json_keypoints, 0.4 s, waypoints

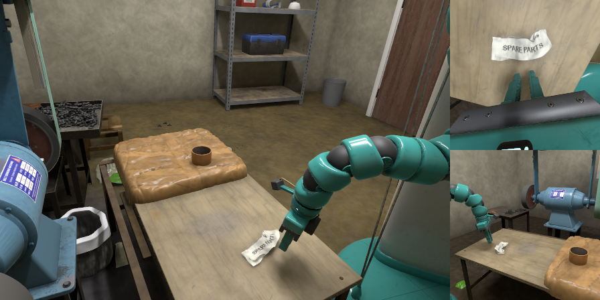R 268 -414 54, -3 -21 -98, -99 15 0, 18. Camera 852 -350 598, -82 -35 -46, -41 91 5
{"arm": {"points": [271.4, -389.2, 171.0, 286.1, -416.7, 53.7, 249.0, -411.0, 53.7]}}

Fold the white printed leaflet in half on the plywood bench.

{"arm": {"points": [243.6, -426.8, 169.4, 257.0, -442.9, 50.3, 227.5, -440.4, 50.4]}}
